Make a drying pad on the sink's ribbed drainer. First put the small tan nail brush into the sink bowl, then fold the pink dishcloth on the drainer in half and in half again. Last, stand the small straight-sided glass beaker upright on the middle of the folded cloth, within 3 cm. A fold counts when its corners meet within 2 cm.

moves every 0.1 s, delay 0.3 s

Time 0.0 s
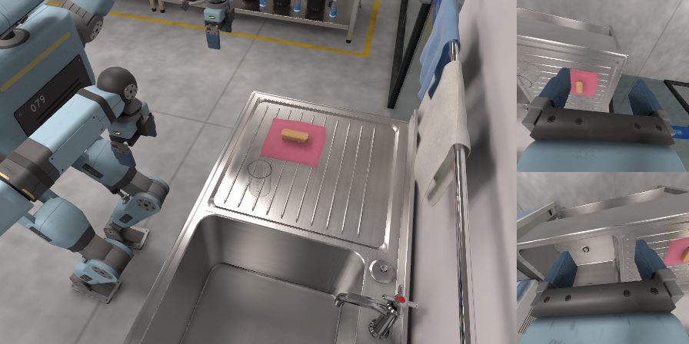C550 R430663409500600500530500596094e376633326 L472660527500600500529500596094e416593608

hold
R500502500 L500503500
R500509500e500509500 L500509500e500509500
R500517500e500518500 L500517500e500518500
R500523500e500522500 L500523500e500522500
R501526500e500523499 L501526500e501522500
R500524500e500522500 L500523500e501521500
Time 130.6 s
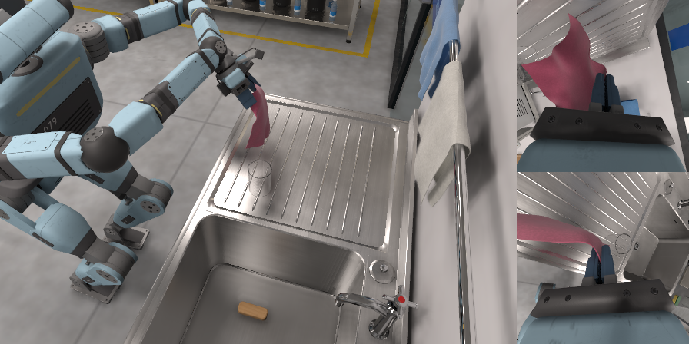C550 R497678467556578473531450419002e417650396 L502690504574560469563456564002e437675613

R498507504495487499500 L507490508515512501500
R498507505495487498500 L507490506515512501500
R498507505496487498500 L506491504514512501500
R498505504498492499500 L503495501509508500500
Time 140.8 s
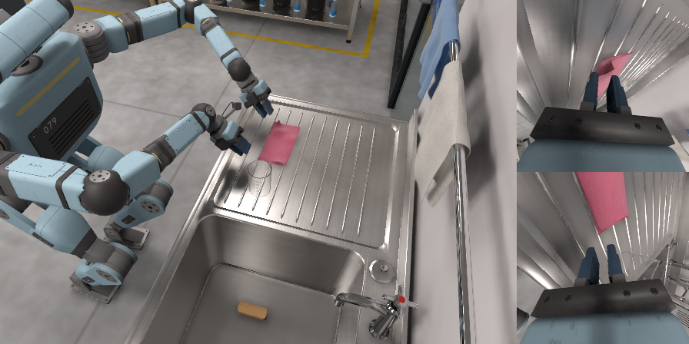C550 R490720462568573491565434463017e416667379 L511722508554578467581442496017e438678612

R476487477504504501500 L499490495499477513528
R476488475504504502500 L500490492498475513500
R476488473504504502500 L500491490498474513515
R476487470504504501500 L501490488498474513500
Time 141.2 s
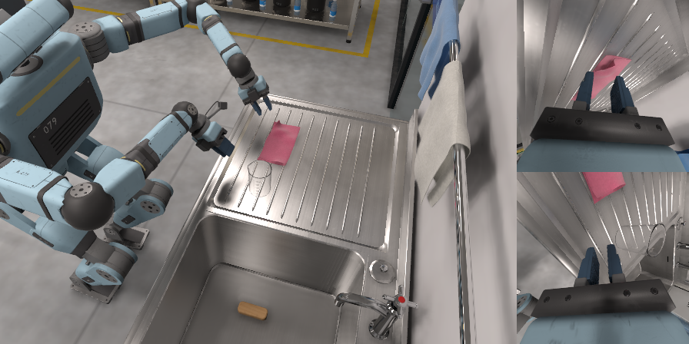C550 R478713453566574490563438453017e411664367 L509717507547586481588456517040e442675607

R476488468503504501500 L503490485498475513515
R477489466503504502500e476493467 L504491482498475513500e516490471
R477489465504504502500e473494465 L506491480498474513513e514490467
R477489462504504501500e469497464 L507490478498474512500e515494466
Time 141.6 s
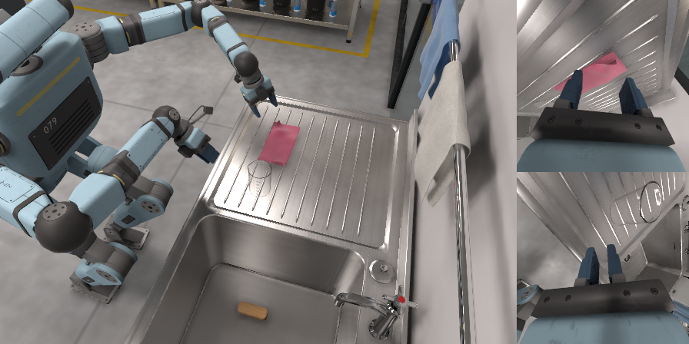C550 R467708440564576491561442446017e404662353 L509712502533594495581475553070e449673596

R478490459504504501500e465499463 L508491476498475512500e514497464
R479491457504503501500e462500464 L511491474497475513500e511498462
R481492459503503501500e461500466 L511492474497477512500
R489495475502502501500 L507495484499486507500
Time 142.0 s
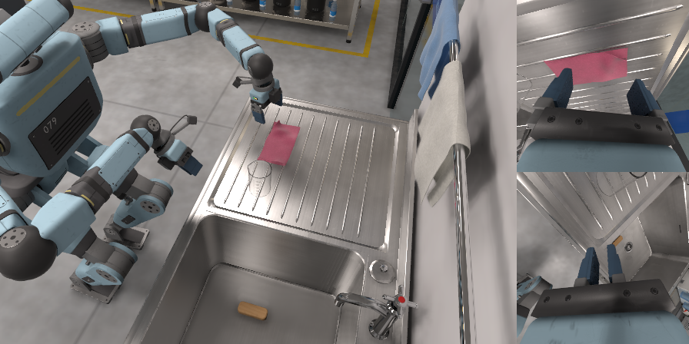C550 R457703424562578491558446439017e392660338 L512708493514599501557491582088e456670582

R497499492 L502499495
hold
L500501501
L501501501
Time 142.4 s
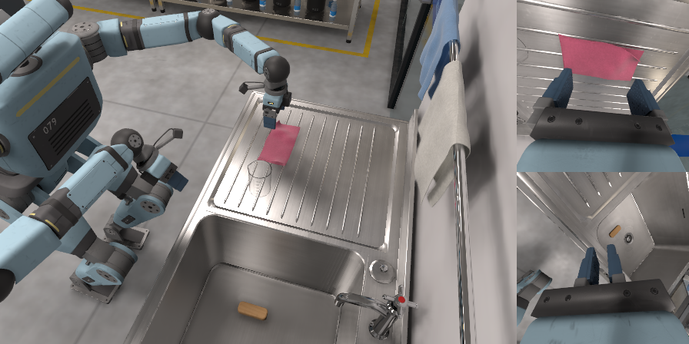C550 R450700410561579493557450435017e377660325 L515705484500600500533500594088e460669567

L506509506500499500500
L512520512
L516529516
L517533518500499500500
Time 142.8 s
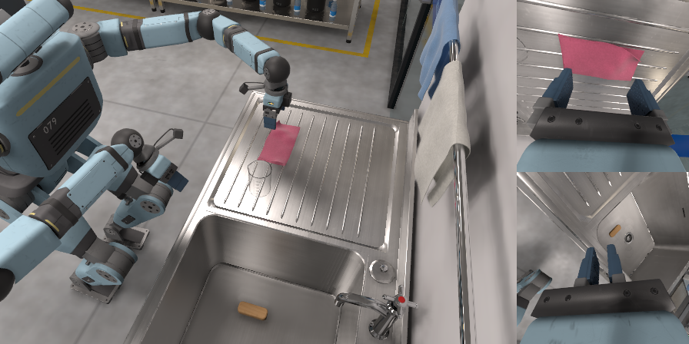C550 R450700410561579493557450435017e377660325 L516706485500600500533500594088e460669567

L511532513
L503527507e498510505
L497520503500500499500e498506506
L493514502e498504507
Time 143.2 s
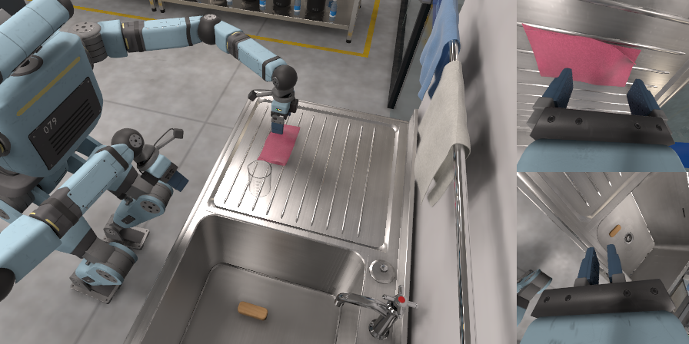C550 R450700410561579493557450435017e377660325 L522719492499600500531500595088e460675569

L493510502
L494508502
L493508502
L493508502
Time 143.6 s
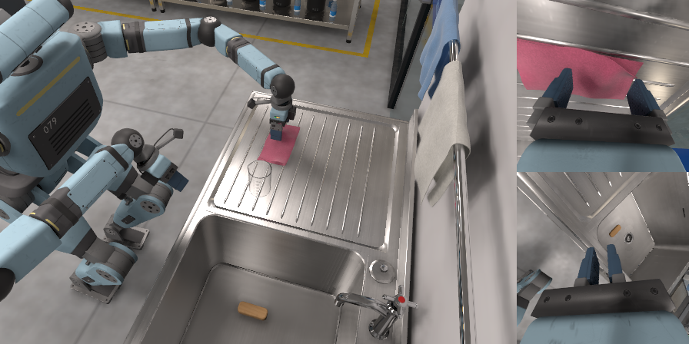C550 R450700410561579493557450435017e377660325 L521727493500600500531500595088e459679572

L493508502
L494507502
L496504502
L498500501
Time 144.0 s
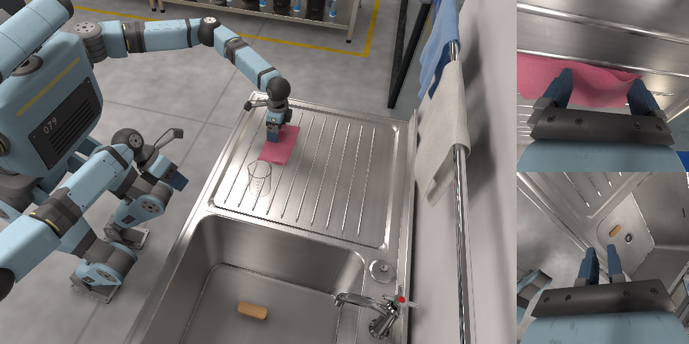C550 R450700410561579493557450435017e377660325 L518731494500600500531500595088e458680574

L500493500
L501486498
L503483493
L505483487
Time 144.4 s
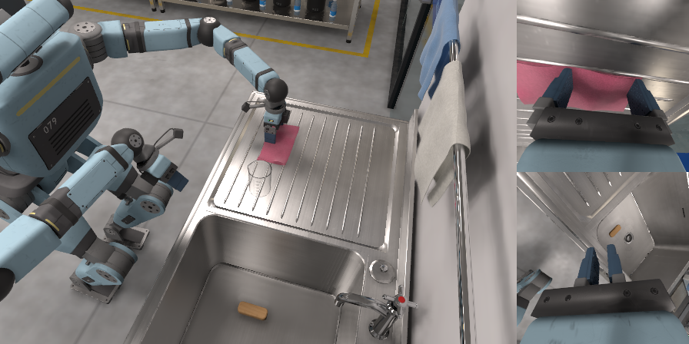C550 R450700410561579493557450435017e377660325 L516732495500600500531500595088e457681576

L507486480
L509490477
L509492478
L507493482
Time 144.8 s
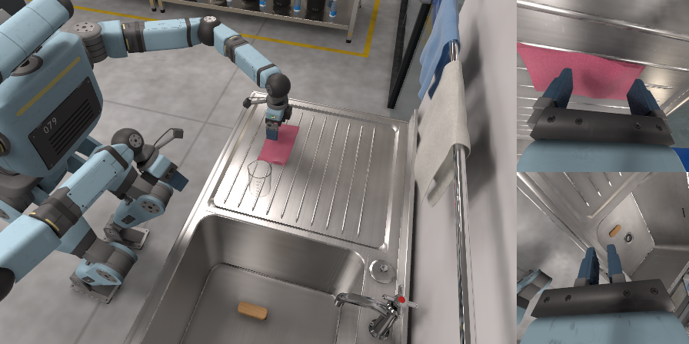C550 R450700410561579493557450435017e377660325 L518724491500600500531500595088e459679573

L504496490
hold
hold
hold
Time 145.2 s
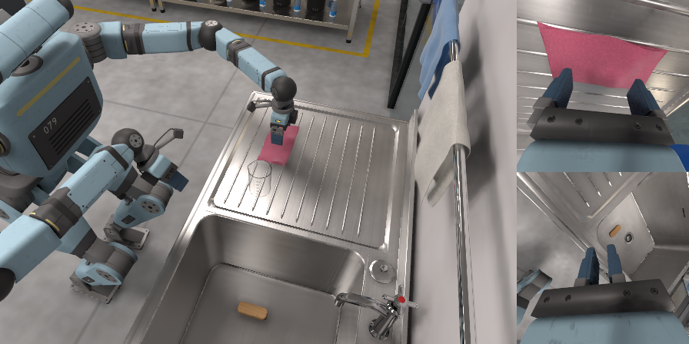C550 R450700410561579493557450435017e377660325 L521721482500600500531500595088e461677562

L500511500e500502500
L500522500e499506501
L500523500
L500519500
L500514499
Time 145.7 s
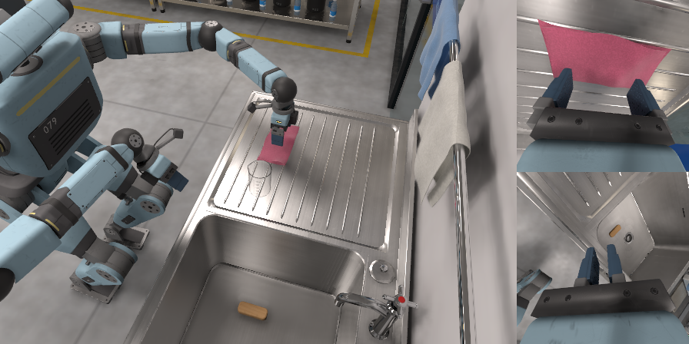C550 R450700410561579493557450435017e377660325 L522723482500600500531500595088e461677561

L499510499
L499506500
hold
hold
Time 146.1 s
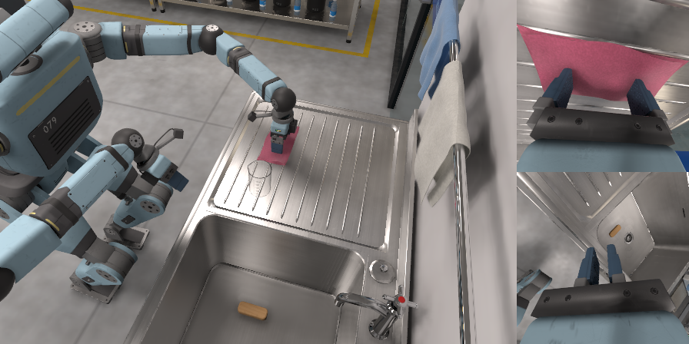C550 R450700410561579493557450435017e377660325 L522731482500600500531500595088e461681561

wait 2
L500503501500500500490
L499503501500500500490
L498503501500500500490
L498503501500500500490
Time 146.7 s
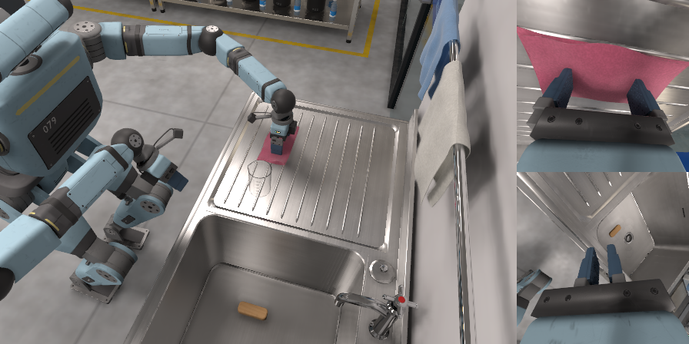C550 R450700410561579493557450435017e377660325 L521732481500600500531500595088e461682561

L498502501501500500490
L499502501501500500490
L499502501500500500490
L498502502500500500490
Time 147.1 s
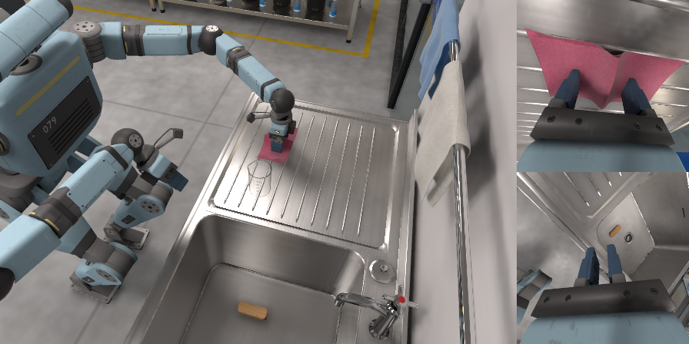C550 R450700410561579493557450435017e377660325 L521732482500600500531500595068e461682562

L498502502500500500490
L499501501500500500490
L499501501500500500490
L500501501500500500490
